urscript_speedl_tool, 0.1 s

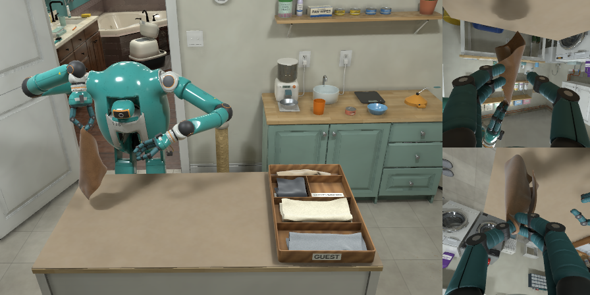R -584 713 1486, 5 93 -35, 89 12 45, 0, tips 0 -6 143, 12 6 144, -12 7 145. L -383 864 1511, -88 37 -30, 32 0 -95, 33, tips 0 26 145, 12 -25 147, -12 -24 147. Base. Camera 1878, -2 48 87, 100 3 0

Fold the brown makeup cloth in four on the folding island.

speedl(in_tool([-0.005, 0.003, 0.003, -0.02, 0.03, 0.67]), a=5) # right
rq_move(255) # right
set_thumb([0.000, 0.000, 0.000]) # right
set_index([0.000, 0.000, 0.000]) # right
set_middle([0.000, 0.000, 0.000]) # right
speedl(in_tool([-0.018, -0.026, 0.012, -0.16, 0.00, -0.06]), a=5) # left
rq_move(188) # left
set_thumb([0.000, 0.000, 0.000]) # left
set_index([0.000, 0.000, 0.000]) # left
set_middle([0.000, 0.000, 0.000]) # left
set_base([0.000, 0.000, 0.00])
